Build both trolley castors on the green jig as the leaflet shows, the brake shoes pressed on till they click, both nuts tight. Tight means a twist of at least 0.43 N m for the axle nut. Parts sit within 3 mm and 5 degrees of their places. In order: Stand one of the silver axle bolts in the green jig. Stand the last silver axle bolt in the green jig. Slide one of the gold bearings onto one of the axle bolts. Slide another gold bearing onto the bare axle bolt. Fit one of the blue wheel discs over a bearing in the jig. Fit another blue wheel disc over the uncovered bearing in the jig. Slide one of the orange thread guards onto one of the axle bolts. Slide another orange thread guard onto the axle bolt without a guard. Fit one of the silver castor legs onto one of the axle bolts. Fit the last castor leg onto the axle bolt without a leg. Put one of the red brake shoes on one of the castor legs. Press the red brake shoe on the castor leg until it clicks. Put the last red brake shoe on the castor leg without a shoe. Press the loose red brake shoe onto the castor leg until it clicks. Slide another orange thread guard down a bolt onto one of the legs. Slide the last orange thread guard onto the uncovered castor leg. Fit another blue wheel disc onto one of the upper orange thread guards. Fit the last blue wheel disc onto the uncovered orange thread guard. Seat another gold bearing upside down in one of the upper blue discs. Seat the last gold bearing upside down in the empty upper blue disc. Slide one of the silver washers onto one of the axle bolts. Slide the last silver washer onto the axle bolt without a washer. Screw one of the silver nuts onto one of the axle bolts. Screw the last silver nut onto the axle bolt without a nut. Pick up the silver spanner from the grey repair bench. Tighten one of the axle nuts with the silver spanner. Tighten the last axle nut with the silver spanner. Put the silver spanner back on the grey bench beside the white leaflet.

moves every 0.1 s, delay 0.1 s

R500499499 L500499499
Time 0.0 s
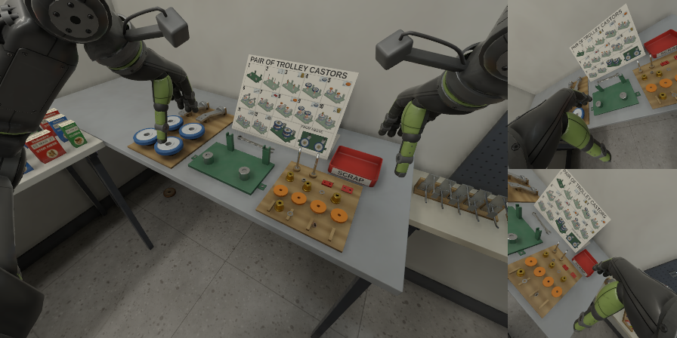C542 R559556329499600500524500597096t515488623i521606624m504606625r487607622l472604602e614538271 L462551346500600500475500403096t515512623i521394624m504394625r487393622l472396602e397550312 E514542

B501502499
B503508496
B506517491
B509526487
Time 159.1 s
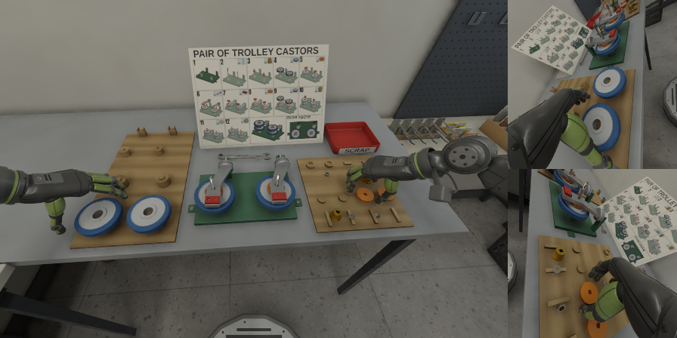C548 R572616336498600501419498559056t515512624i524582626m506583625r490540566l478539559e629567258 L407606318500600502428501431096t515519619i521387620m504386621r488386617l472389597e365558231 E500548

R500499499
Rt500505500i500495500m500495500
hold
Rt500505500i500495500m500495500
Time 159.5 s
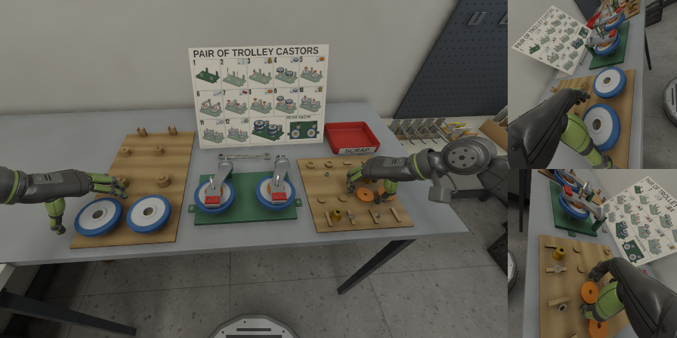C548 R572617336498600501419498559051t515514624i524580626m506580625r490540566l478539559e629567258 L407606318500600502428501431096t515519619i521387620m504386621r488386617l472389597e365558231 E500548

Rt500504500i500494500m500495500
Rt500504500i500494500m500495500
Rt500504500i500494500m500495500
Rt500504500i500494500m500495500
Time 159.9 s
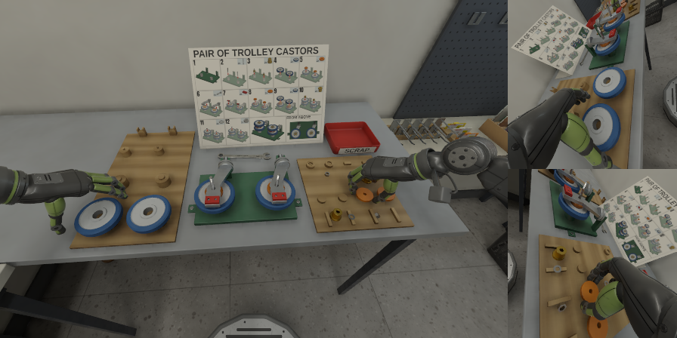C548 R572617336498600501419498559040t515519625i524572626m506574626r490540566l478539559e629567258 L407606318500600502428501431096t515519619i521387620m504386621r488386617l472389597e365558231 E500548

Rt500499500i500497500m500500499
Rt500505499m500498499
Rt500510498i499497499m500497499r500500497l501501498
Rm500496499
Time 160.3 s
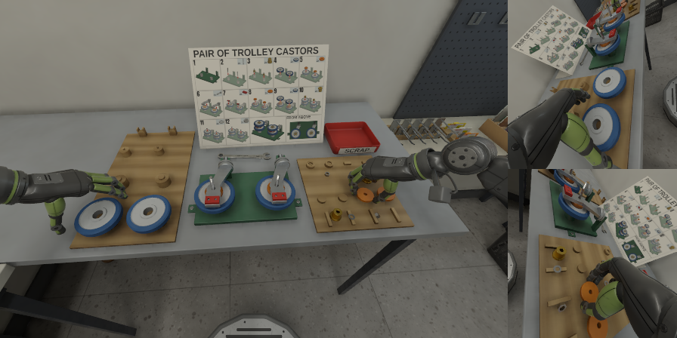C548 R572616336498600501419498559038t515519624i524570626m506573625r490540566l478539559e629567258 L407606318500600502428501431096t515519619i521387620m504386621r488386617l472389597e365558231 E500548

Rt501510499i499495499m500494499r500500497l501500497
Rt501509499r500500497l501500498
Rl500500498
Rm500495499r500500497l500500498
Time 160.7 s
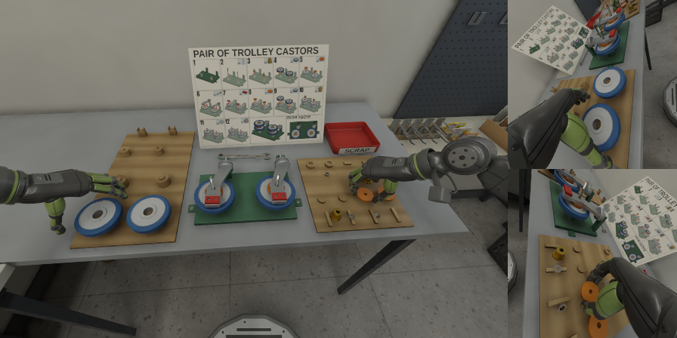C548 R572617336498600501419498559037t515519624i524570626m506572625r490540562l479540556e629567258 L407606318500600502428501431096t515519619i521387620m504386621r488386617l472389597e365558231 E500548

R500498500
R500490500r500501497l500501498
R499478500
R494460499500499500500r500501498l500501498
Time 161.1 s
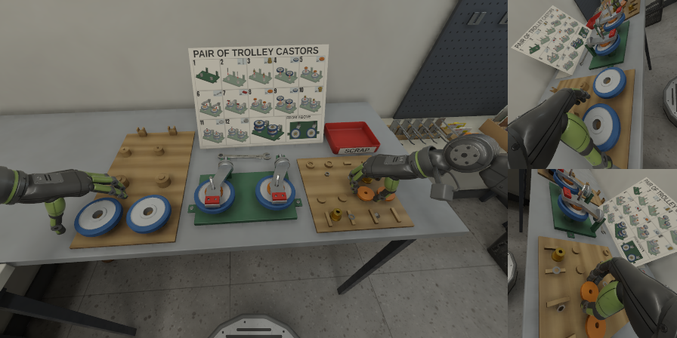C548 R572614336498600501419498559037t515519624i524570626m506572626r490540558l478540553e629566258 L407605318500600502428501431096t515519619i521387620m504386621r488386617l472389597e365558231 E500548

R486447498500497500500
R472447498500494500500
R459455497500491500500r500501499l500501499
R448468496500489500500
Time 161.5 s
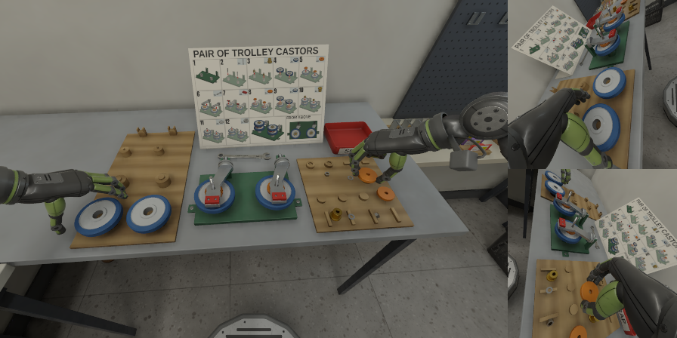C548 R563593336498600501416498554037t515519624i524570626m506572626r490541557l478541552e627565264 L407605318500600502428501431096t515519619i521387620m504386621r488386617l472389597e365558231 E500548

R442480496499488500500e476505546
R438490496499487500500r500502499
R438494496500487500500
R438497495500487501500
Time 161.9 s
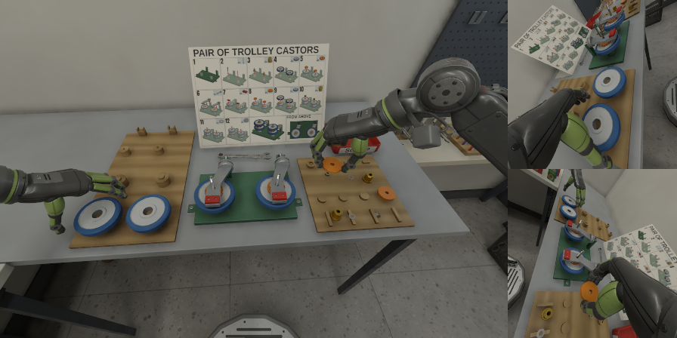C548 R538585334498600500407499537037t515519624i524570626m506572626r490543556l478542551e617567283 L407605318500600501428501431096t515519619i521387620m504386621r488386617l472389597e365558231 E500548

R438498495500487501500
R438497494500487501500
R438497495501487501500
R438497495501488501500
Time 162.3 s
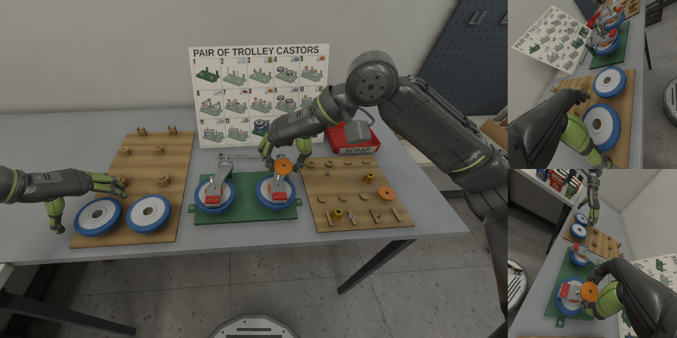C548 R511584332498600499402498518037t515519624i524570626m506572626r490543556l478542551e599569300 L407605318500600501428501431096t515519619i521387620m504386621r488386617l472389597e365558231 E500548

R439496494500488500500
R441496494500487500500
R445497495501488501500
R459502496501492501500e464496509
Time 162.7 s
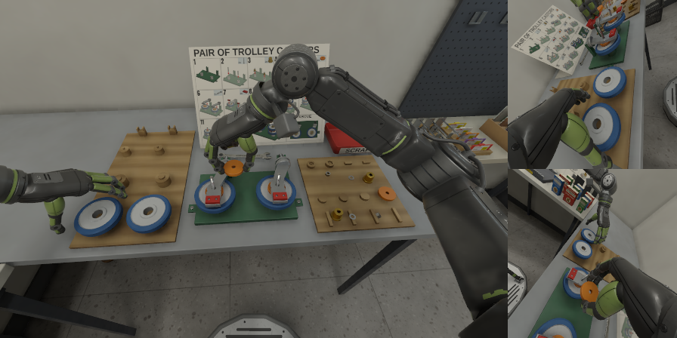C548 R484583330498600498400498499037t515519624i524570626m506572626r490543556l478542551e576568312 L408605317500600501428501431096t515519619i521387620m504386621r488386617l472389597e365558231 E500548

R476507497500495501500e480498504
R491506498e492502501
R499504499
hold
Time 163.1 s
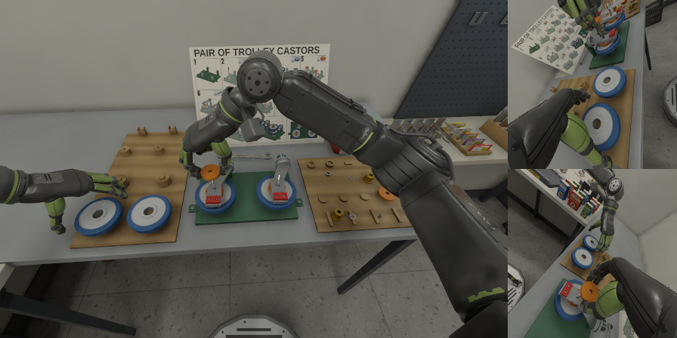C548 R475586330498600498400498493037t515519624i524570626m506572626r490543556l478542551e566567315 L408605317500600501428501431096t515519619i521387620m504386621r488386617l472389597e366558231 E500548

R502501499
hold
R501500499
hold
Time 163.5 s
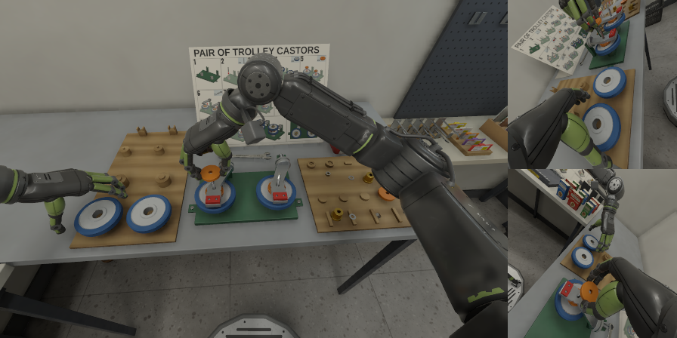C548 R475587330498600499400497493037t515519624i524570626m506572626r490543556l478542551e566568315 L408605318500600502428501431096t515519619i521387620m504386621r488386617l472389597e365558231 E500548

hold
hold
hold
R502499498
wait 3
R501500499501500500500
R501501498
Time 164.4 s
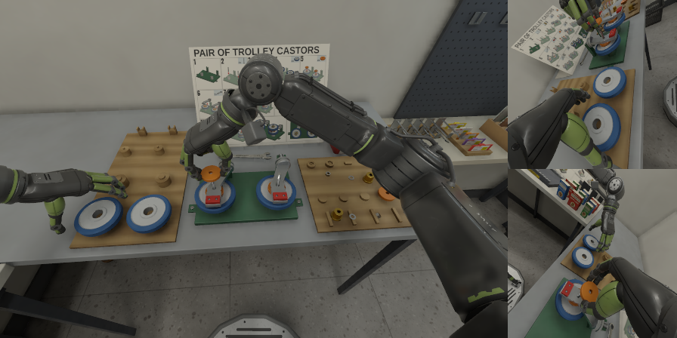C548 R475587329498600499400497493037t515519624i524570626m506572626r490543556l478542551e566568315 L408605318500600502428501431096t515519619i521387620m504386621r488386617l472389597e365558231 E500548

R501502498
R501503498
R501504499
R501504499
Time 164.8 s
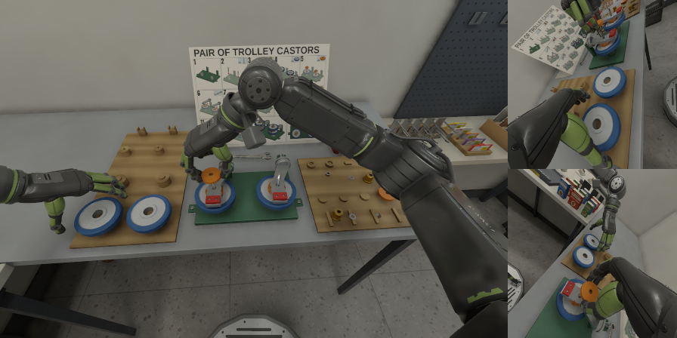C548 R475588329498600499400498493037t515519624i524570626m506572626r490543556l478542551e566569315 L408605318500600502428501431096t515519619i521387620m504386621r488386617l472389597e365558231 E500548

R501502499
R501500499
hold
hold
R501510499
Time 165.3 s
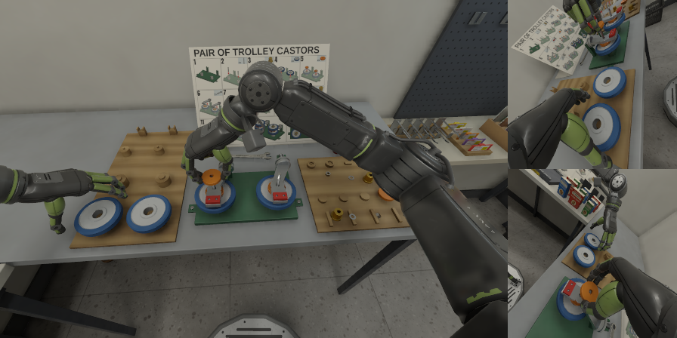C548 R475589329498600499400498493037t515519624i524570626m506572626r490543556l478542551e567569314 L408605318500600502428501431096t515519619i521387620m504386621r488386617l472389597e365558231 E500548

R501520499
R501521499
R501516499t500507499i500497499m500496498
R501509499t500502500i500499500m500499500
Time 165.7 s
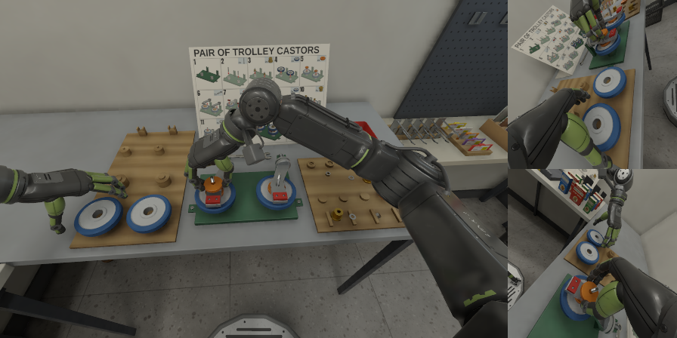C548 R475597329498600499400498493037t515519624i524570626m506572625r490543556l478542551e567573313 L408605318500600501428501431096t515519619i521387620m504386621r488386617l472389597e365558231 E500548

Rt500499500i500501500m500501500
R501499499t500497500i500503500m500503500
Rt500495500i500505500m500505500
Rt500492500i500510500m500508500r500498504l501498502
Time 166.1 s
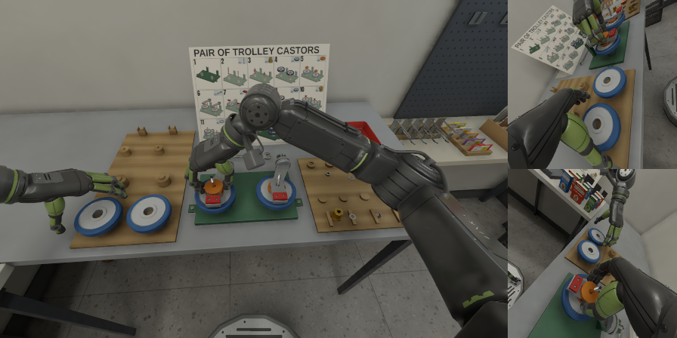C548 R475599329498600499400498493041t515517625i524573626m506575625r490543556l478542551e568575313 L408605318500600502428501431096t515519619i521387620m504386621r488386617l472389597e365558231 E500548

Rt500496500i500508500m500506500r500499503l500499503
Rt500499500m500503500r500498506l501498505
Ri500501500r500499504
Rr500500504l500500502
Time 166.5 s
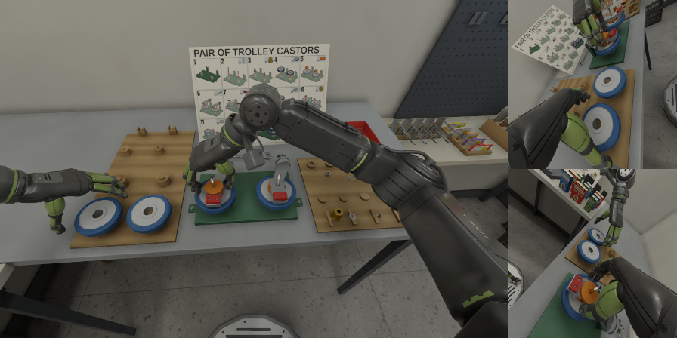C548 R475599329498600499400498493054t515512625i524581626m506581625r490541561l478540555e568575313 L408605318500600502428501431096t515519619i521387620m504386621r488386617l472389597e365558231 E500548

Rr500500502l500500502
Rr500500502
Rr500500502l500500502
R501497499r500500502
R501488499r500499501
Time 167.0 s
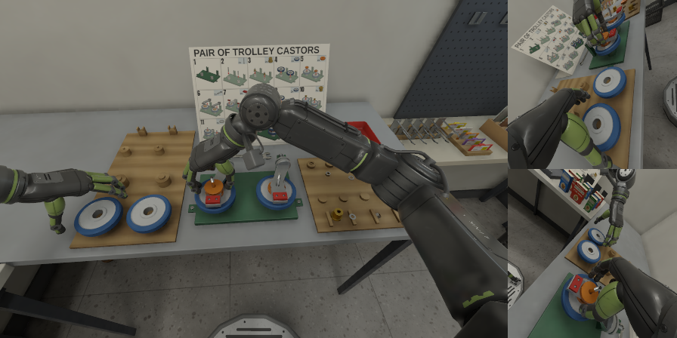C548 R475599329498600499400498493054t515512625i524581626m506581625r490541565l478540558e568575313 L408605318500600502428501431096t515519619i521387620m504386621r488386617l472389597e365558231 E500548

R501478499r500499501l501500501
R501470499l501499501
R504467499t500499500i500501500m500501500
R518471500
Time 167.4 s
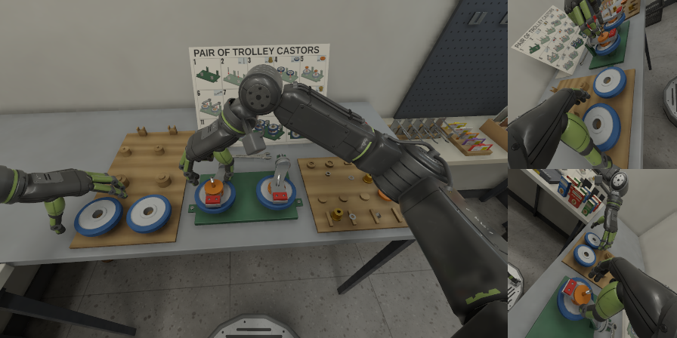C548 R475589329498600499400498493054t515512625i524581626m506581625r490540566l479539560e567570314 L408605318500600501428501431096t515519619i521387620m504386621r488386617l472389597e365558231 E500548

R535480502500501500500
R552491503500503501500
R562500503500503501500
R566504504499503500500
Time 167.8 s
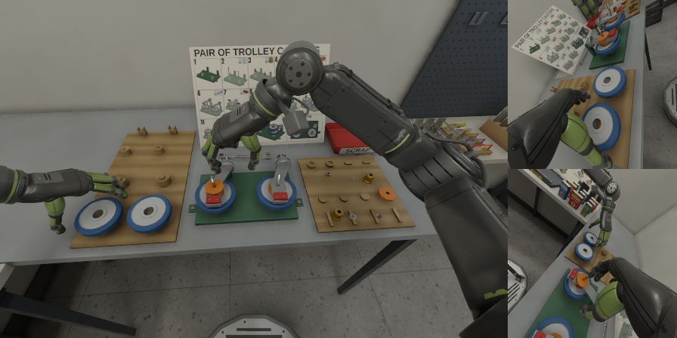C548 R492582330497600500400497496055t515512625i524582626m506582625r490540566l479539560e577568312 L408605318500600502428501431096t515519619i521387620m504386621r488386617l472389597e366558231 E500548

R566504504499503499500e549502474
R566503504500503499500
R566503504500502500500
R566503503500502500500
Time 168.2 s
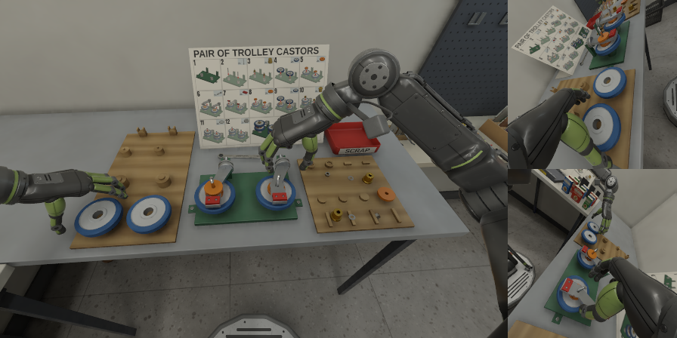C548 R520585332497600500400497500055t515512625i524582626m506582625r490540566l479539560e599570301 L407606318500600502428501431096t515519619i521387620m504386621r488386617l472389597e365558231 E500548

R566503504500503499500
R566503504499503499500
R566503504499503499500
R566503504500503499500
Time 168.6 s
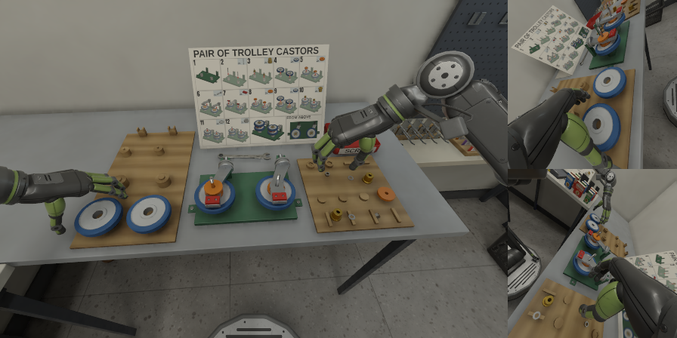C548 R548586334497600500400497505055t515512625i524582626m506582625r490540566l479539560e614570286 L407606318500600502428501431096t515519619i521387620m504386621r488386617l472389597e365558231 E500548

R565506504500503500500e521491470
R563514503500503500500
R558524503500503499500
R545537502
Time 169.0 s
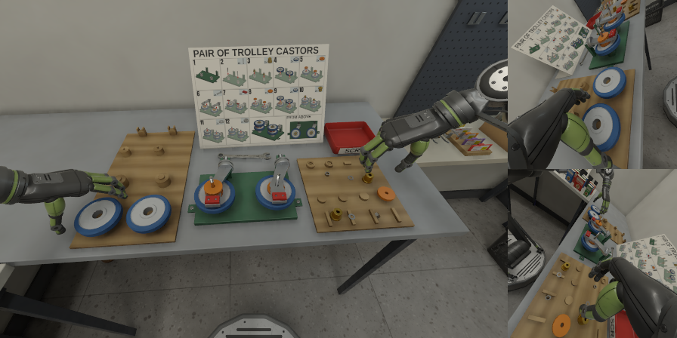C548 R576591336497600500400497509055t515512625i524582626m506582625r490540566l479539560e623567273 L407605318500600502428501431096t515519619i521387620m504386621r488386617l472389597e365558231 E500548

R531546502500501499500
R516541501
R506528500
R501514499
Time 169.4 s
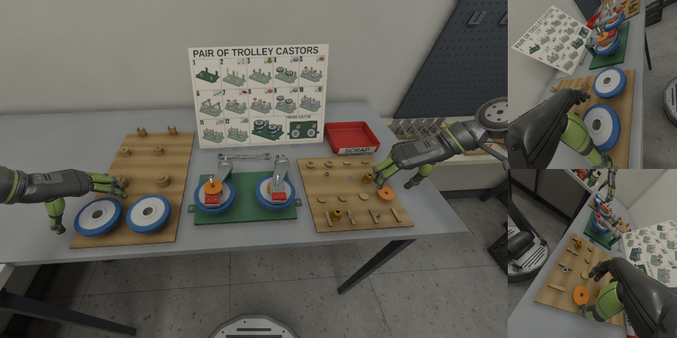C548 R587608337498600500401498511055t515512625i524582626m506582625r490540566l479539560e625569266 L407605318500600502428501431096t515519619i521387620m504386621r488386617l472389597e365558231 E500548

hold
R500499499500500500500
hold
R500499500
hold
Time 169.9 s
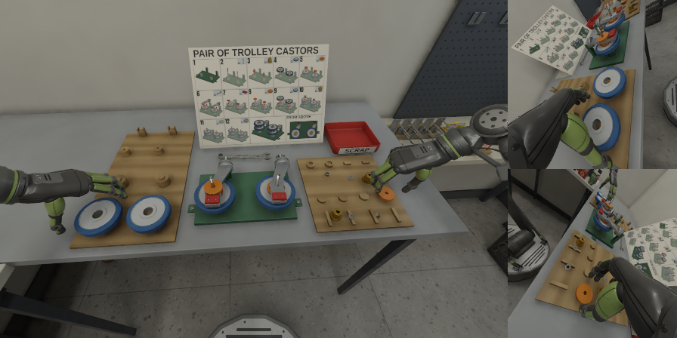C548 R588610337498600500401498511055t515512625i524582626m506582625r490540566l479539560e625570266 L407605318500600502428501431096t515519619i521387620m504386621r488386617l472389597e365558231 E500548

hold
hold
hold
R499499500
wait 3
R499506499
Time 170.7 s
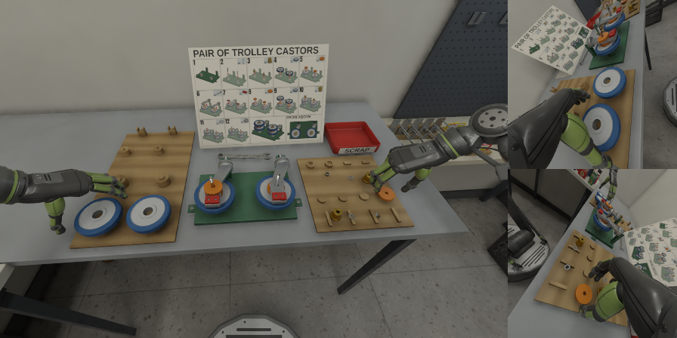C548 R587610337498600500401498511055t515512625i524582626m506582625r490540566l479539560e625570266 L407605318500600502428501431096t515519619i521387620m504386621r488386617l472389597e365558231 E500548

R499512500
R499514500
R500512500
R500507499
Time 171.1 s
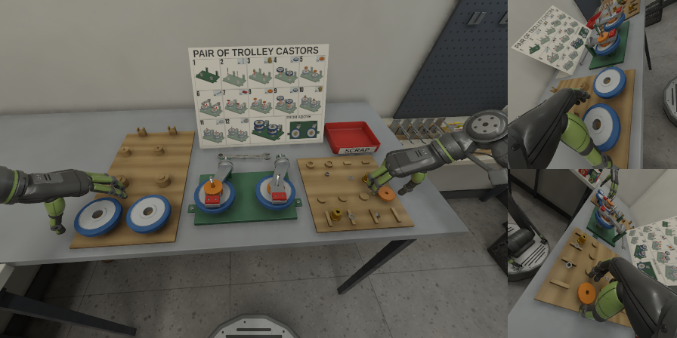C548 R587615337498600500401498511055t515512625i524582626m506582625r490540566l479539560e625572266 L407605318500600502428501431096t515519619i521387620m504386621r488386617l472389597e365558231 E500548

hold
hold
Rt500505500i500496500m500495500
hold
Rt500505500i500495500m500495500
